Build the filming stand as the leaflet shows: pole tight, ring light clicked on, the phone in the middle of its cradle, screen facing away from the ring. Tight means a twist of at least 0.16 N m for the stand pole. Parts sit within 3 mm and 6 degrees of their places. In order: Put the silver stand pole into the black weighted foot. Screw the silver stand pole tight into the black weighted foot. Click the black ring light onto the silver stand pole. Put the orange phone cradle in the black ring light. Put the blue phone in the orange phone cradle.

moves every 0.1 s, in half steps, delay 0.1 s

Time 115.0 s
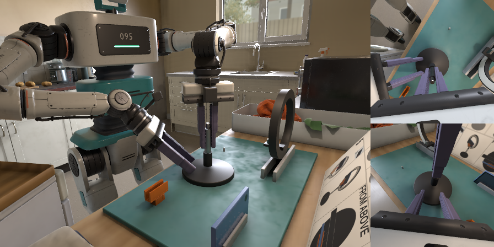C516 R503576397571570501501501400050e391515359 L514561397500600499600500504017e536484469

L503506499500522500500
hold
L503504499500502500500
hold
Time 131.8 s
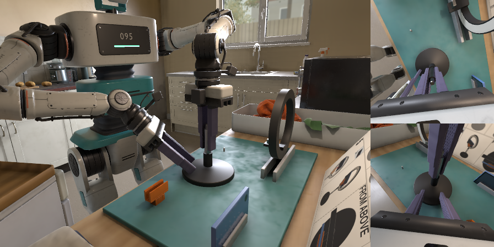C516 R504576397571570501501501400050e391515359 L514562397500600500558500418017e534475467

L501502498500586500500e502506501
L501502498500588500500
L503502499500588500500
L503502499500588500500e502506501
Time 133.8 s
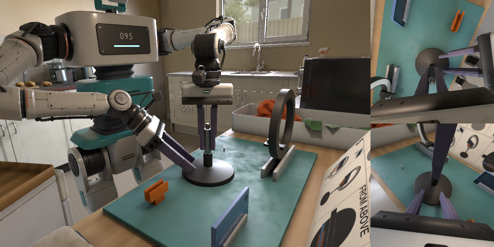C516 R504576397571570501501501400050e391515359 L514562397500600500406500533017e535481468

L503502502500594500500e502502501
L504502500500592500500
L504502500500592500500
L504502500500592500500
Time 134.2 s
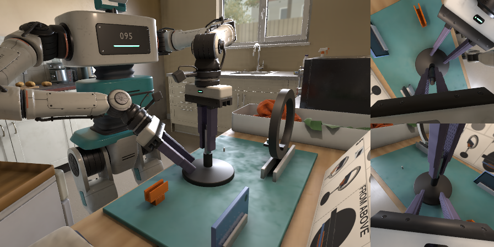C516 R504576397571570501501501400050e391515359 L514562397500600500449500586017e535482468

L504502500500590500500e500498500
L504502500500576500500
L504502500500558500500
L504502500500532500500
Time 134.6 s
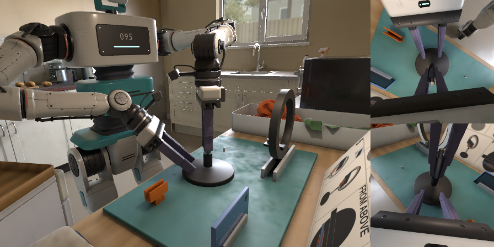C516 R504576397571570501501501400050e391515359 L514562397500600500503500600017e535483468

hold
hold
L504500500500520500500
L506500499500542500500
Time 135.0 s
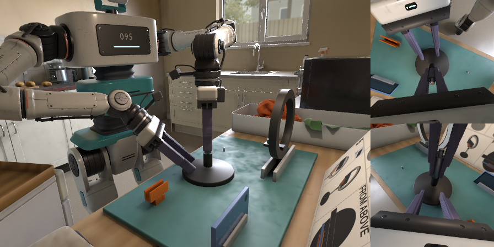C516 R504576397571570501501501400050e391515359 L514562397500600500514500599017e535483468

L506500499500560500500
L506500499500574500500e500498500
L504500498500580500500
L504500498500582500500
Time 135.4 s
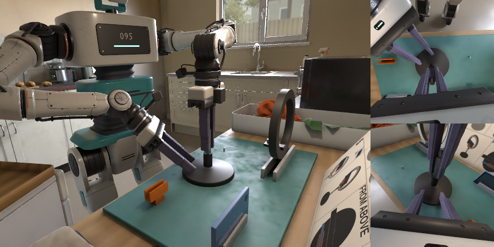C516 R504576397571570501501501400050e391515359 L514562397500600500562500579017e535483468

L504500498500582500500
L504500498500582500500e501500503
L504500498500582500500
L504502498500580500500
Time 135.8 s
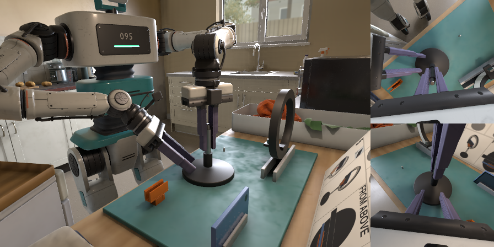C516 R504576397571570501501501400050e391516359 L514562397500600500596500528017e536484468

L503502499500568500500
L503502499500552500500e500498500
L501502498500528500500
hold
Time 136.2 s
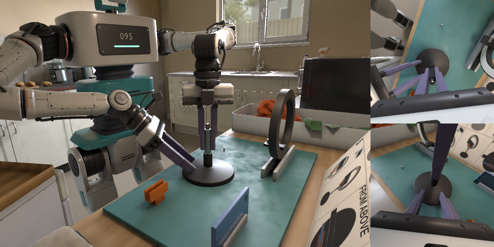C516 R504576397571570501501501400050e391515359 L514562397500600500599500490017e536484468

hold
L501502498500500500515
hold
hold
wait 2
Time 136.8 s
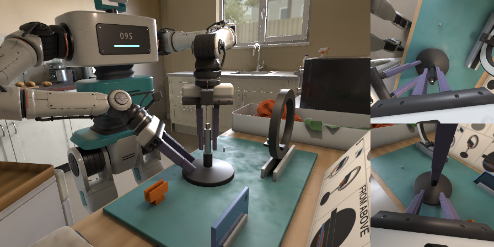C516 R504576397571570501501501400050e391515359 L514562397500600500599500489032e536485468

hold
L500500500500498500500
L500500500500486500500
L501500498500470500500
L501500498500452500500
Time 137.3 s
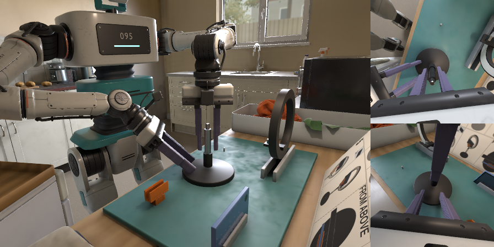C516 R504576397571570501501501400050e391515359 L514562397500600499600500497032e536485468

L500500500500436500500e500498500
L502502501500418500500
L502502501500402500500e501492503
L502500501500396500500
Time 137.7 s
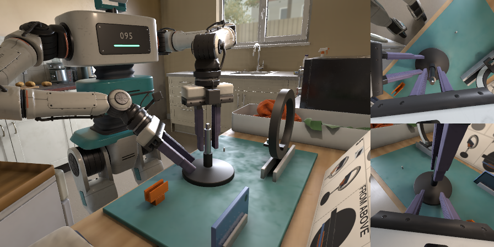C516 R504576397571570501501501400050e391515359 L514562397501600500588500548032e536484468

L501498498500394500500
L501500498500392500500e498492499
L501502498500392500500
L500502500500394500500
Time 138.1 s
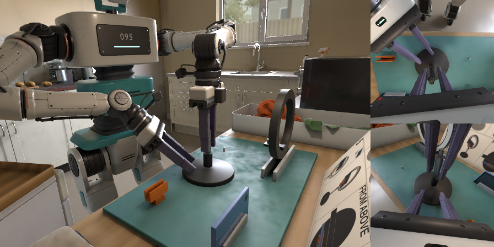C516 R504576397571570501501501400050e391515359 L514562397501600500526500597032e535483468

L500502500500394500500e501496503
L501500498500394500500
L501500498500394500500e498492499
L500502500501392503500
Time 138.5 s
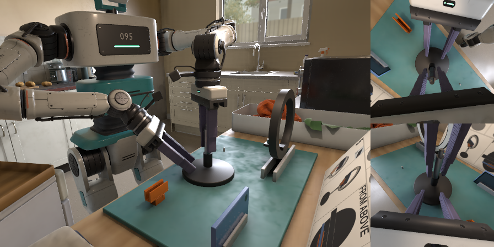C516 R504576397571570501501501400050e391515359 L514562397501600500449500586032e535482468

L500500500499392502500
L502500501500392500500e498492496
L501500498500394500500
L500502500502394501500
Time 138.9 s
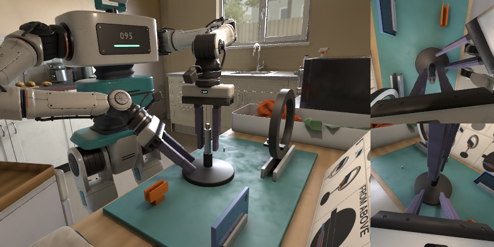C516 R504576397571570501501501400050e391515359 L515562397500600500402500522032e535481468

L500502500502392501500e497490498
L500500500500392500500
L503498499500394500500
L503500499500394500500e498494499
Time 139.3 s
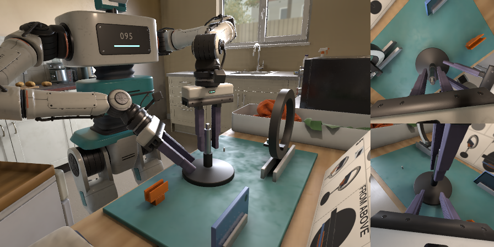C516 R504576397571570501501501400050e391515359 L514562397500600500417500445032e535479468

L501502498500392500500
L501502498500394500500e497490498
L500502500499398502500
L501500498499410502500
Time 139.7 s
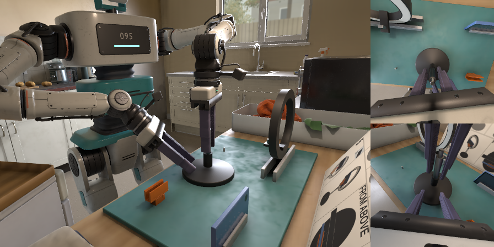C516 R504576397571570501501501400050e391515359 L515562397500600500481500402032e534477467

L501502498500426500500e497492498
L500502500500444500500
L500500500500460500500
L502500501500480500500
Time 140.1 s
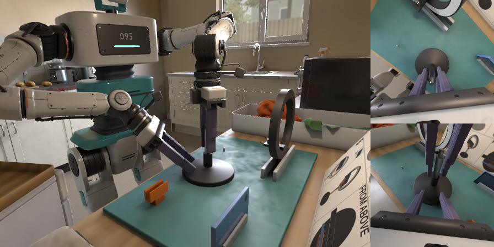C516 R504576397571570501501501400050e391515359 L514562397500600499532499405032e534476467

hold
hold
L501500498500500500468
hold
hold
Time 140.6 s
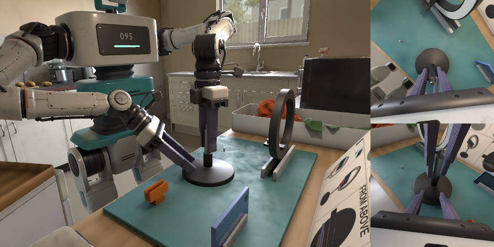C516 R504576397571570501501501400050e391515359 L514562397500600499537499407032e534476467

hold
hold
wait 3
L501502498500506500500
L500504500500514500500
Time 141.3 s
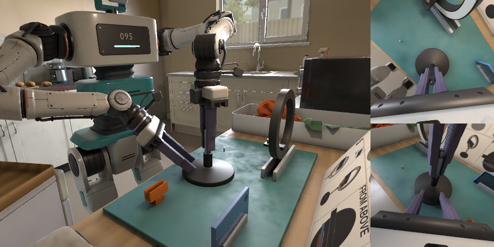C516 R504576397571570501501501400050e391515359 L514562397500600499537500407017e534476467

L500504500500524500500
L501504498500536500500
L501504498500554500500
L501504498500570500500e499504497
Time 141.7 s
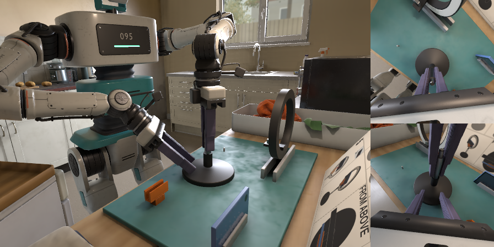C516 R504576397571570501501501400050e391515359 L514562397500600499515500401017e534477467

L501504498500576500500
L500504500500578500500
L500502500500578500500
L500502500500578500500e502506501
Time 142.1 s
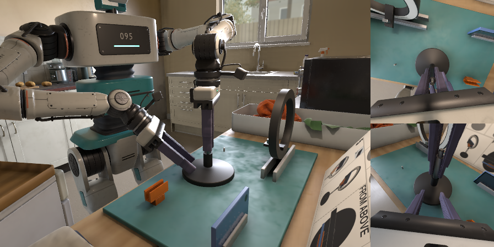C516 R504576397571570501501501400050e391515359 L515562397500600500460499409017e535479468

L500502500500578500500
L499502502500576500500
L501502503500576500500e502502501
L501502503500574500500
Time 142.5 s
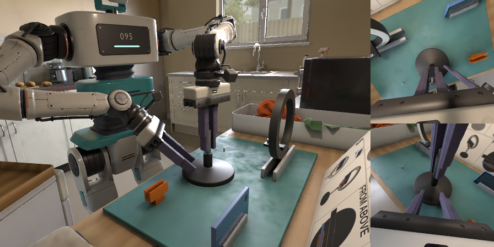C516 R504576397571570501501501400050e391515359 L514562397499600500416499446017e535480468

L501502503500562500500
L501502503500544500500
L501502503500524500500
hold
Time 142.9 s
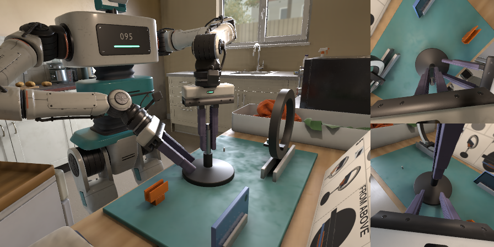C516 R504576397571570501501501400050e391515359 L514562397500600500401500484017e535481468

hold
L501502503500512500500
L501502503500526500500
L502502504500538500500e502498501
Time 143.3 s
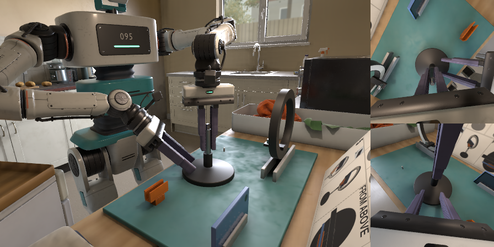C516 R504576397571570501501501400050e391515359 L514562397500600500400500492017e535481468

L502502504500546500500
L503502502500548500500
L503502502500548500500
L503502502500548500500
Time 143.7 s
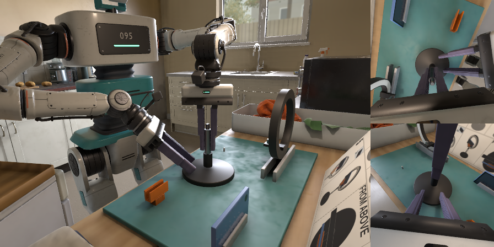C516 R504576397571570501501501400050e391515359 L514562397500600500403500526017e535481468

L503502502500548500500e500496500
L503502502500542500500
L503502502500532500500
L503502502500518500500
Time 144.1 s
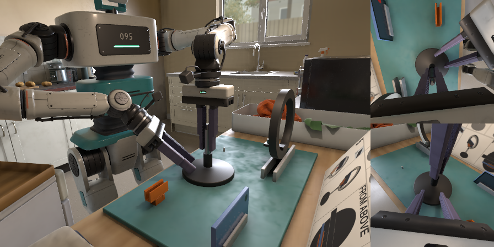C516 R504576397571570501501501400050e391515359 L514562397500600500417500556017e535481468

hold
hold
L504502500500516500500
L504502500500532500500
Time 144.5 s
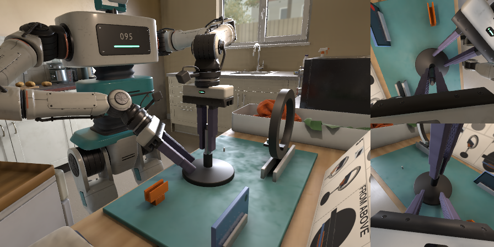C516 R504576397571570501501501400050e391515359 L514562397500600500422500562017e535482468

L504502500500548500500
L504502500500560500500
L504502500500566500500
L504502500500566500500e500496500
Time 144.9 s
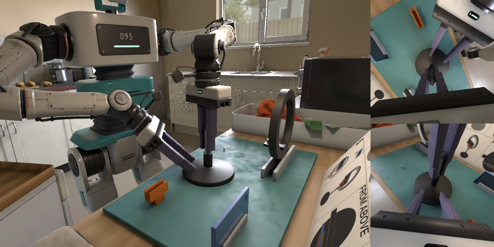C516 R504576397571570501501501400050e391515359 L514562397500600500452500587017e535483468

L506502502500566500500
L504502500500566500500
L506502502500566500500
L506502499500564500500
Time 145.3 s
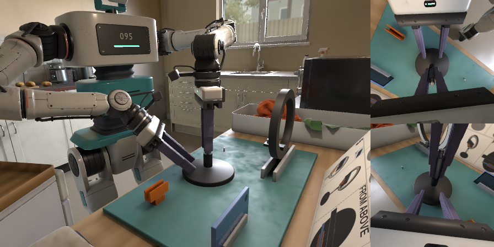C516 R504576397571570501501501400050e391515359 L514562397500600500500500600017e535483468

L506502499500554500500
L506502499500542500500
L506502499500524500500e500498500
hold
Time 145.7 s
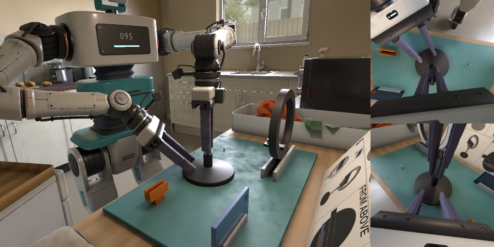C516 R504576397571570501501501400050e391515359 L514562397500600500536500593017e535484468

hold
L506502499500514500500
L506502499500532500500
L506502499500548500500
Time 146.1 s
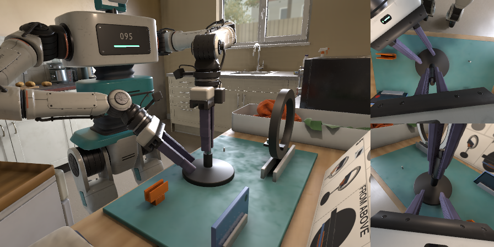C516 R504576397571570501501501400050e391515359 L514562397500600500545500589017e536484468

L506502499500560500500e500500500
L506502499500566500500
L504502498500566500500
L504502498500566500500
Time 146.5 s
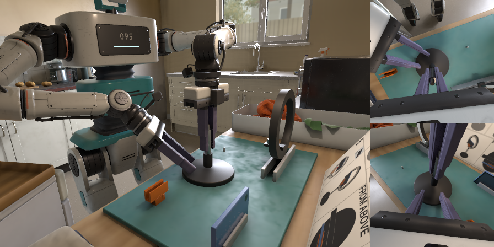C516 R504576397571570501501501400050e391515359 L514563397500600500580500561017e536484468

L504502498500566500500e501498503
L504502498500568500500
L504502498500566500500
L504502498500554500500
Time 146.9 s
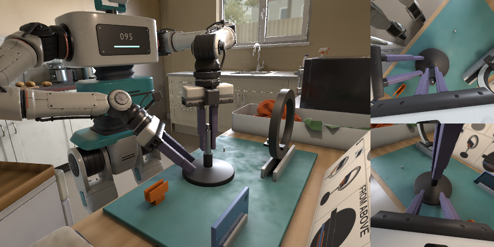C516 R504576397571570501501501400050e391515359 L514563398500600500599500514017e536485468

L504502498500540500500
L504502498500522500500
L504502498500508500500
hold
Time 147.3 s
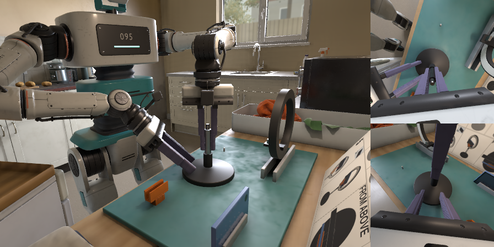C516 R504576397571570501501501400050e391515359 L514563398500600500599500489017e536485469

hold
L502502497500498500515
hold
hold
hold
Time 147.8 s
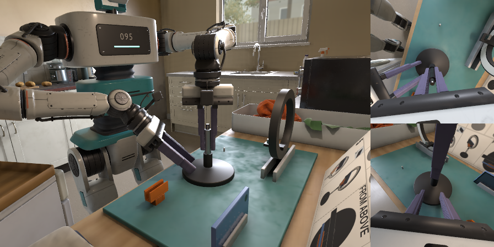C516 R504576397571570501501501400050e391515359 L514563397500600500599500489032e536485468

hold
hold
L501500498500492500500
L501500498500480500500e501492503
L500500500500466500500
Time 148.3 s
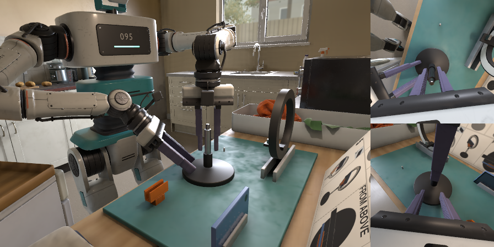C516 R504576397571570501501501400050e391515359 L514563397500600500600500493032e536485468

L500500500500452500500
L500502500500434500500
L501502498500420500500e498494499
L501502498500408500500
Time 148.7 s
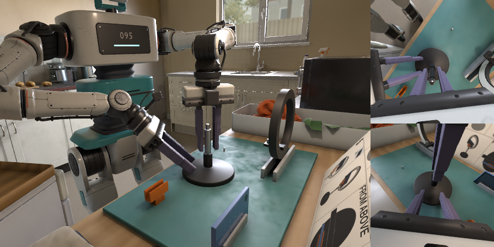C516 R504576397571570501501501400050e391515359 L514563397500600500594500535032e536484468

L501500498500400500500
L500500500500398500500e500498500
L502502501500396500500
L501500498500396500500e498490499
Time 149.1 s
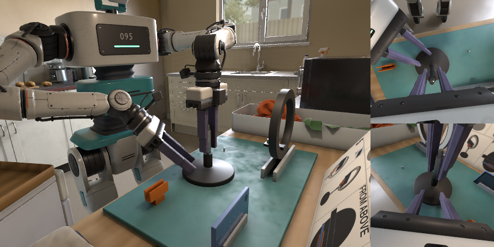C516 R504576397571570501501501400050e391515359 L514563397501600500545500589032e536484468

L501502498500396500500
L500500500500396500500
L500500500500396500500e501494503
L502500501500396500500
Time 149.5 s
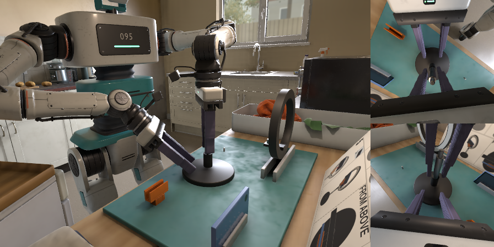C516 R504576397571570501501501400050e391515359 L514563397500600500469500595032e535483468

L500500500500396500500
L500502500502396501500e499494502
L501502498502396501500
L501500498500396500500
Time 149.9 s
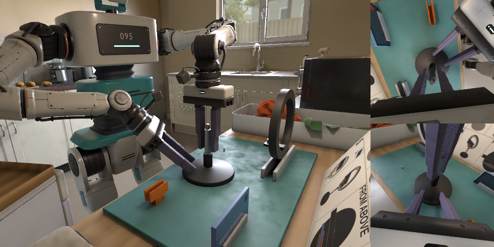C516 R504576397571570501501501400050e391515359 L514563397500600501411500545032e535481468

L500500500500396500500e498490499
L502500501500396500500
L501500498500396500500
L501502498500396500500e498496499
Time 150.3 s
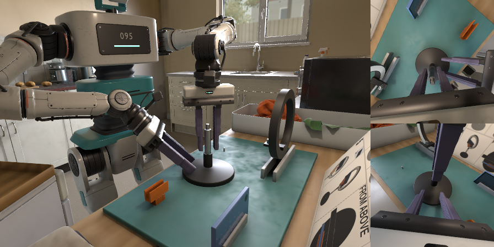C516 R504576397571570501501501400050e391515359 L514563397500600500405500469032e535480468

L501502498500396500500
L503500499499396502500e500492500
L500500500499396502500
L500500500500396500500e497488498
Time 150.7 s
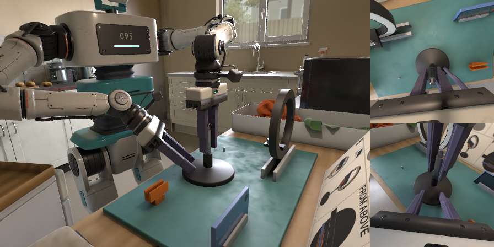C516 R504576397571570501501501400050e391515359 L515563397499600500454499411032e535479468

L500500500500398500500
L501500498500400500500
L500502500500404500500e497490498
L500502500500414500500
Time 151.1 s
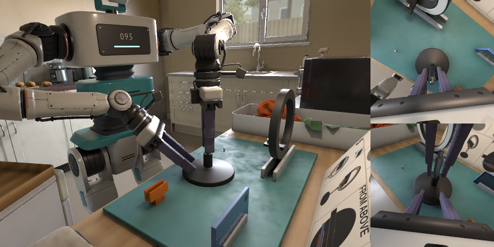C516 R504576397571570501501501400050e391515359 L514563397500600500529500404032e534477467

L500500500500426500500
L501500498499442502500
L501500498499458502500
L500500500500474500500
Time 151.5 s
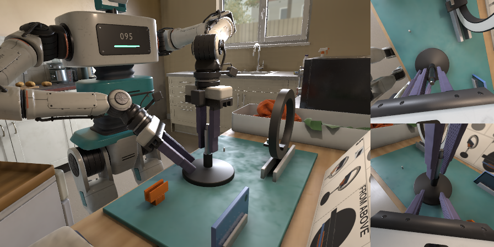C516 R504576397571570501501501400050e391515359 L514563397500600499572500430032e534476467

hold
hold
hold
L501502498500500500468
hold
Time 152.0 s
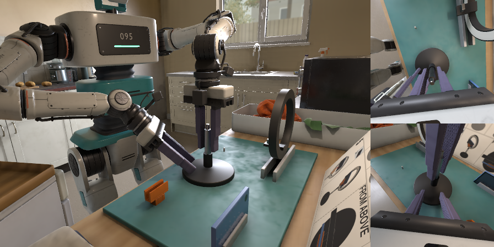C516 R504576397571570501501501400050e391515359 L514563397500600499577499436032e534476467

hold
hold
hold
hold
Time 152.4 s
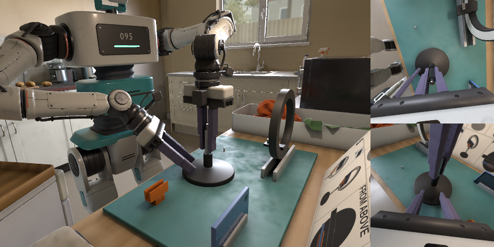C516 R504576397571570501501501400050e391515359 L514563397500600499577500436017e534476467

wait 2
L503502499500506500500e498494499
L503502499500512500500
L503504499500522500500
L503504499500532500500
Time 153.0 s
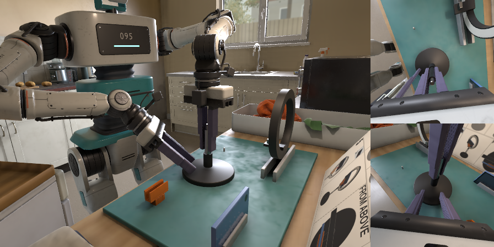C516 R504576397571570501501501400050e391515359 L514563397500600499571500429017e533475467

L503502499500550500500
L503502499500568500500
L503502499500576500500e502504501
L503502499500578500500
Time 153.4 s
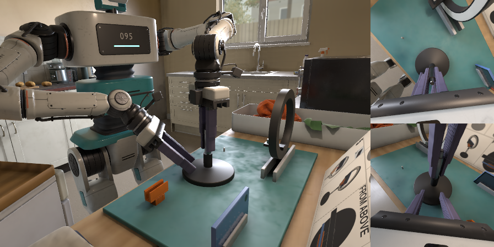C516 R504576397571570501501501400050e391515359 L514563397500600499532500405017e534477467

L503502499500580500500
L503502499500578500500
L503502499500578500500e499504497
L503502499500578500500
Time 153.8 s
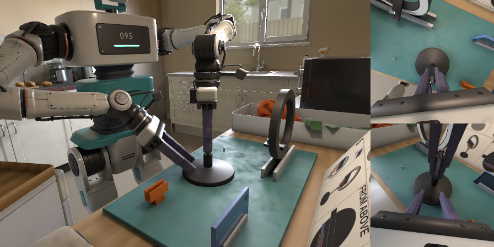C516 R504576397571570501501501400050e391515359 L514563397499600500474500404017e534478467

L503502499500578500500
L503502499500578500500
L503502499500578500500e500500500
L503502499500576500500
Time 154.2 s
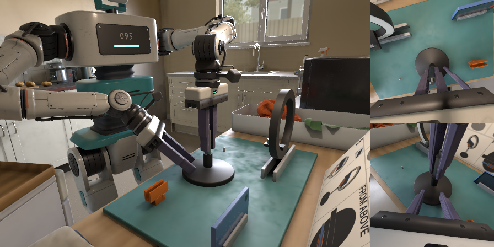C516 R504576397571570501501501400050e391515359 L514563397499600500424500435017e535479468

L503502499500576500500
L503502499500574500500
L503502499500558500500
L503502499500540500500
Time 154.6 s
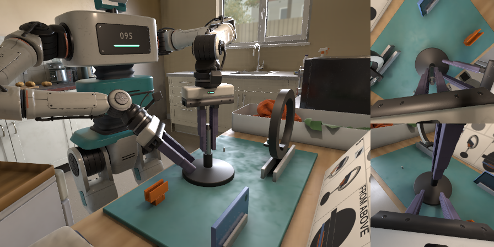C516 R504576397571570501501501400050e391515359 L514563397499600500402499481017e535481468

L503502499500522500500
hold
hold
L503502499500510500500
